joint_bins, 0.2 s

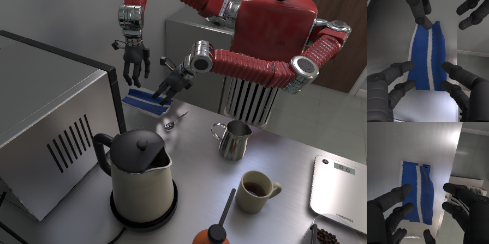R joints -37 132 36 91 -60 76 15, 541 -386 85, 0 0 -100, -99 -15 0, 51, tips 19 -33 146, 18 33 146, -18 33 146, -18 -33 147. L joints 91 -10 -73 59 -92 68 -108, 559 -269 66, 4 -60 -80, -99 -11 2, 45, tips 18 30 147, 18 -30 147, -18 -30 147, -18 31 147. Torso joints 353. Camera 1174 105 609, -66 -30 -69, -45 89 4

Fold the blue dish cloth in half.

128 128 128 128 128 128 128 102 128 128 128 128 128 128 128 128 128 128 128 128 125 119 130 102 135 130 99 91 128 128 128 128 128 128 128 128 128 128 128 128 128
